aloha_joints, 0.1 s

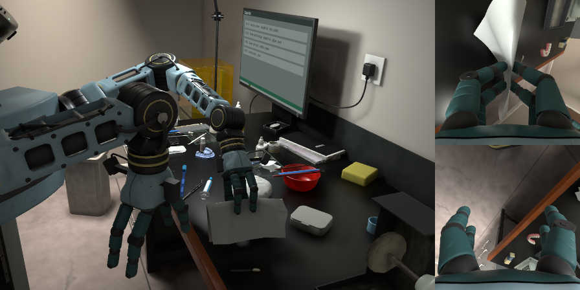R joints 111 22 -91 82 108 -100 -20, 487 -61 166, 0 0 -100, 15 99 0, 112, tips 19 -66 131, 19 66 131, -19 66 131, -19 -66 131. L joints -47 114 40 107 120 -40 153, 539 238 75, 41 -48 -77, 50 -58 64, 2, tips 19 10 129, 19 -8 129, -19 -8 129, -19 8 129. Torso joints 497. Camera 780 -491 549, -36 85 -38, 91 40 3
[-0.814, 1.993, 0.701, 1.866, 2.100, -0.694, 2.677, 0.01, 0.019, 0.010, 0.129, 0.019, -0.008, 0.129, -0.019, -0.008, 0.129, -0.019, 0.008, 0.129, 1.930, 0.377, -1.582, 1.423, 1.885, -1.738, -0.354, 1.00, 0.019, -0.066, 0.131, 0.019, 0.066, 0.131, -0.019, 0.066, 0.131, -0.019, -0.066, 0.131, 0.497]

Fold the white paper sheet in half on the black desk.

[-0.839, 1.919, 0.701, 1.899, 2.113, -0.615, 2.608, 0.00, 0.019, 0.010, 0.129, 0.019, -0.007, 0.129, -0.019, -0.008, 0.129, -0.019, 0.007, 0.129, 1.930, 0.378, -1.582, 1.424, 1.884, -1.738, -0.354, 1.00, 0.019, -0.066, 0.131, 0.019, 0.066, 0.131, -0.019, 0.066, 0.131, -0.019, -0.066, 0.131, 0.498]
